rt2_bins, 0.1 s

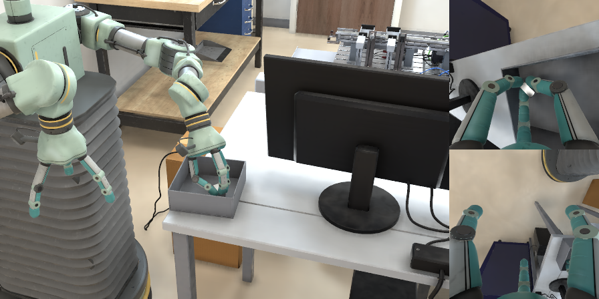R 399 -422 988, 0 1 -100, 42 91 1, 142, tips 0 -82 147, 71 41 147, -71 41 147. L 631 -188 879, 42 -37 -83, -88 -38 -28, 10, tips 0 12 146, 9 -6 144, -15 -9 146. Camera 962 -1150 1622, -26 81 -53, 95 31 -1

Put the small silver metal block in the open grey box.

0 128 128 128 128 128 128 0 128 128 128 128 128 128 128 128 128 129 127 126 128 128 128 254 128 128 128 128 128 128 128 128 128
